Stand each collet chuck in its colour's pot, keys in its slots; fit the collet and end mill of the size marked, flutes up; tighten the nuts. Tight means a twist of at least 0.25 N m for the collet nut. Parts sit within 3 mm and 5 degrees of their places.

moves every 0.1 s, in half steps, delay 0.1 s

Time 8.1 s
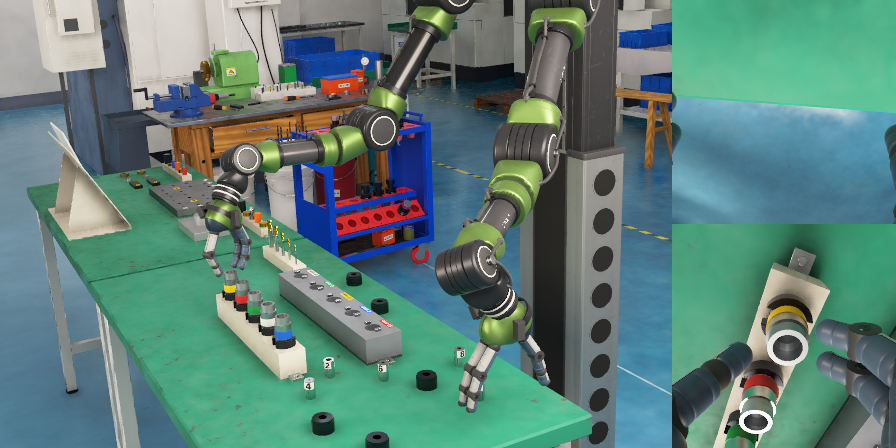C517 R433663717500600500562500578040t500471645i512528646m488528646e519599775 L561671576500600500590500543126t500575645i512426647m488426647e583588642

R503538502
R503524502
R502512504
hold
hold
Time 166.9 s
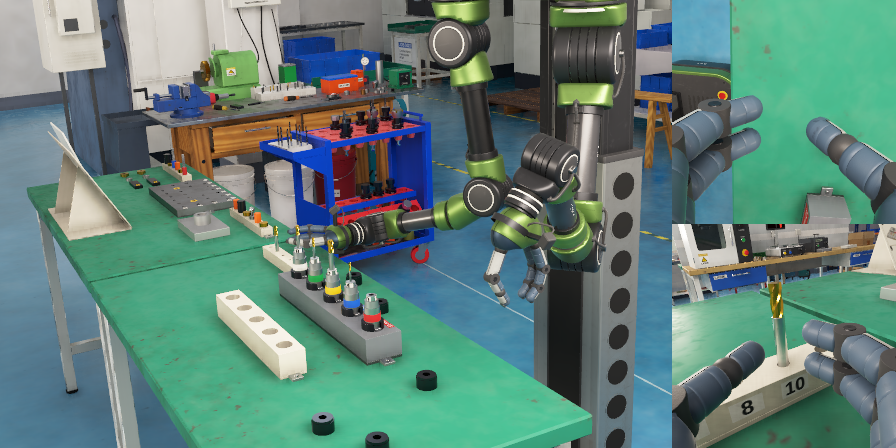C517 R463677810400500506506500600024t500479645i512520647m488520647e588646781 L570642605500600500410500456028t500523646i512478647m488478647e613644671

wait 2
R480500497
R462500497
R449500499
R450500501
R466500502
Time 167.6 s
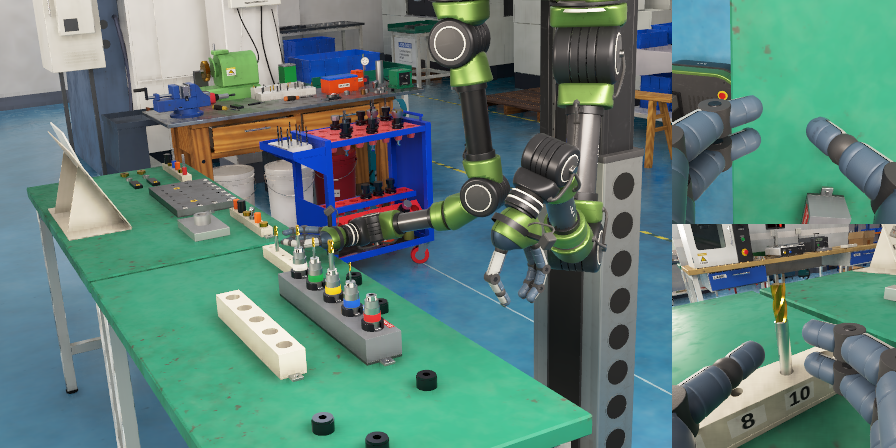C517 R457677810400499506506500600024t500479645i512520647m488520647e584646785 L570642605500600500410500455028t500523646i512478647m488478647e613644671

hold
hold
R499498502
hold
hold
Rt500504500i500496500m500495500
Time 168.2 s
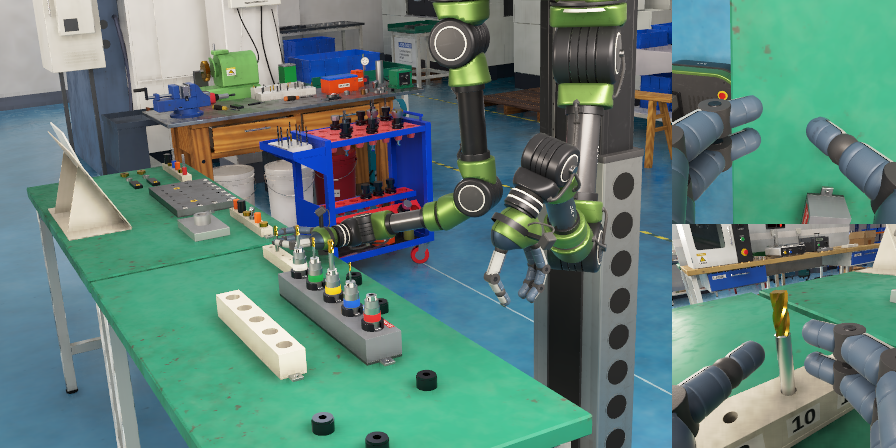C517 R454677810400500506506500600024t500479645i512520647m488520647e582647786 L570642605500600500410500455028t500523646i512478647m488478647e613644671

Rt500505500i500495500
Ri500495500m500495500
Rt500505500i500495500m500494500
Rt500505500i500495500m500494500
Rt500505500i500495500m500494500
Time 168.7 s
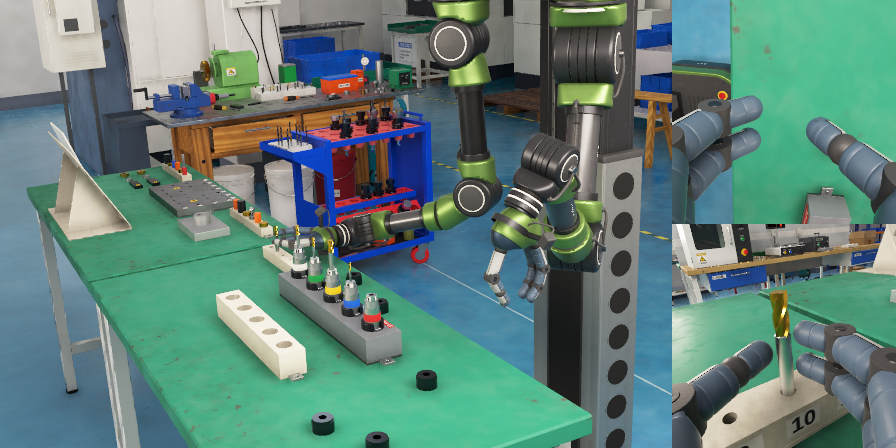C517 R454677810400500506506500600010t500486645i512513647m488513647e582647786 L570642605500600500410500456028t500523646i512478647m488478647e613644671

Rt500505500i500495500m500494500
R502496501t500499500i500494500m500499500
R502480501t500503498i500497498m500496498
R502458501t500507497i500496498m500494497
R502438501500496500500t500509497
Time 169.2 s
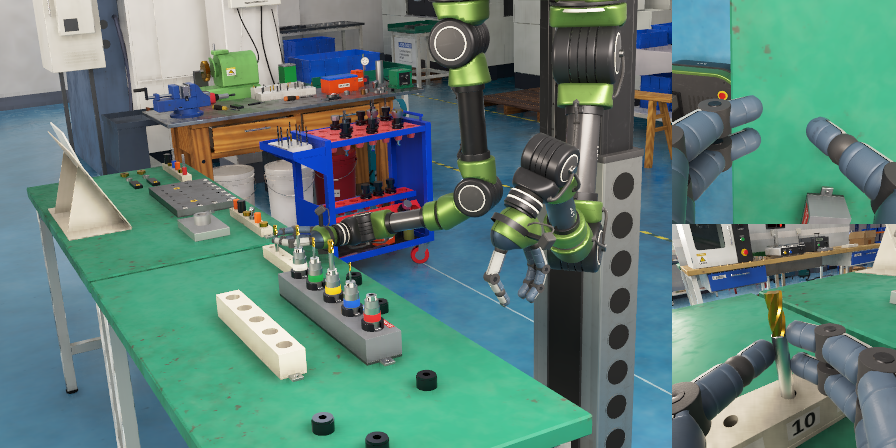C517 R454674810400500506506500600006t500487645i512510647m488510647e583647786 L570642605500600500410500456028t500523646i512478647m488478647e613644671

R502420501500492500500i500496498
R500396500500486500500t500507498
R499376494501480498500t500506498i500495498
R506368464501476498500
R518376426501474498500
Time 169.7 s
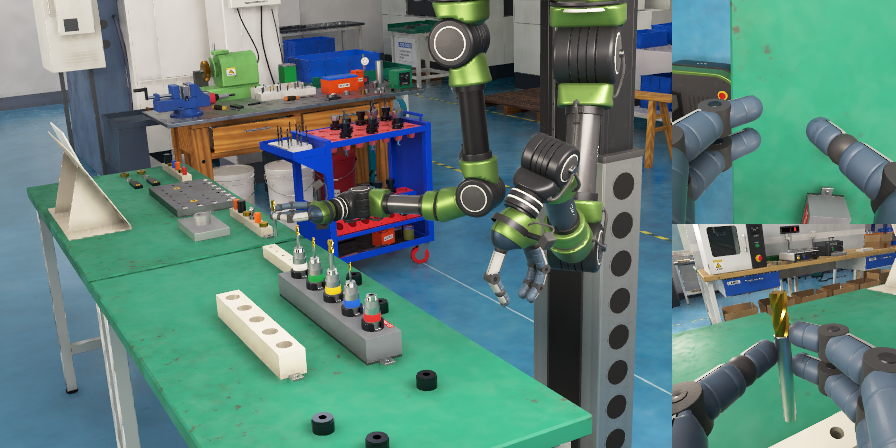C517 R454654808400501497497500600006t500488645i512511647m488511647e583646785 L570642605500600500410500456028t500523646i512478647m488478647e613644671

R532396388501472498500
R542416366500470500500
R546434352500470500500
R549444347502470501500
R551454343502470501500
